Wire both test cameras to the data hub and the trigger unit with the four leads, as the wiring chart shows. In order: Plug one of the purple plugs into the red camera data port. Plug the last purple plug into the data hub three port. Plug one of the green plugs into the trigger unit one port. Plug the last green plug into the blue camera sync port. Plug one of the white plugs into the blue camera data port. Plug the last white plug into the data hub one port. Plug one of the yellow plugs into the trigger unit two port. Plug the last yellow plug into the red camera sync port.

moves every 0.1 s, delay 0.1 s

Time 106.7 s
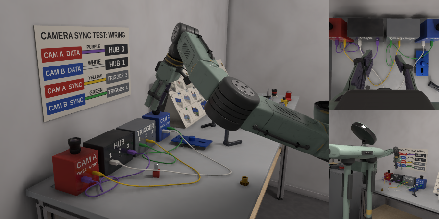C515 R496557505462591519545500589060e541537413

hold
hold
hold
hold
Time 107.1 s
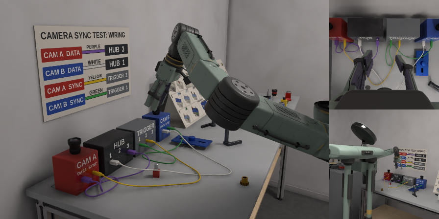C515 R496557505462591519545500589060e541537413

hold
hold
hold
hold
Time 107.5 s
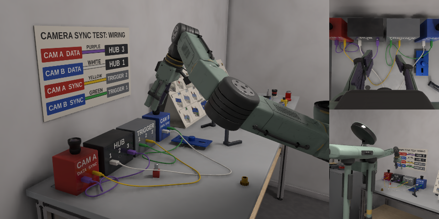C515 R496557505462591519545500589060e541537413

done
